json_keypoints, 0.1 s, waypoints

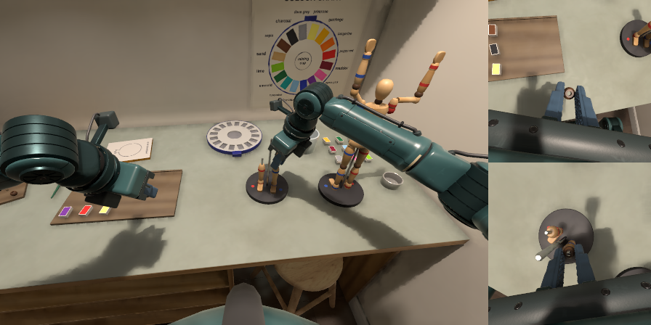R 563 -94 110, 20 21 -96, 74 -68 0, 17. L 405 197 173, 48 -13 -87, -26 -97 0, 17. Base. Head 0 41. Camera 113 0 503, 75 0 -66, 0 -100 0
{"right": {"points": [539.1, -120.0, 224.6, 549.2, -81.8, 109.8, 576.5, -106.9, 109.8]}, "left": {"points": [347.4, 212.5, 277.7, 399.9, 178.9, 173.5, 409.5, 214.9, 173.4]}, "base": [0.0, 0.0, 0.000], "head": [-0.002, 0.720]}

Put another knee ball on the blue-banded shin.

{"right": {"points": [540.0, -120.0, 221.6, 556.4, -87.5, 106.8, 571.3, -101.2, 106.8]}, "left": {"points": [348.3, 211.8, 277.5, 403.0, 186.4, 173.2, 408.2, 206.0, 173.2]}, "base": [0.0, 0.2, 0.000], "head": [0.010, 0.718]}
